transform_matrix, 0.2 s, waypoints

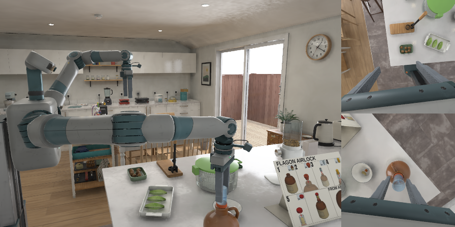R 692 -557 233, 0 -1 -100, -81 -58 0, 57. L 553 331 537, 0 0 -100, 0 -100 0, 128. Base. Camera 201 -1228 680, 39 91 -17, 92 -39 -1
right matrix: 0.581 -0.814 -0.001 0.692 -0.814 -0.581 -0.006 -0.557 0.004 0.004 -1.000 0.233; gripper: 0.057
left matrix: 1.000 0.002 -0.001 0.553 0.002 -1.000 0.001 0.331 -0.001 -0.001 -1.000 0.537; gripper: 0.128
base: 0.000 0.000 0.000

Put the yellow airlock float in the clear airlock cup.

right matrix: 0.581 -0.814 0.002 0.690 -0.814 -0.581 -0.003 -0.556 0.004 0.000 -1.000 0.243
left matrix: 1.000 0.002 -0.001 0.551 0.002 -1.000 0.000 0.331 -0.001 0.000 -1.000 0.538
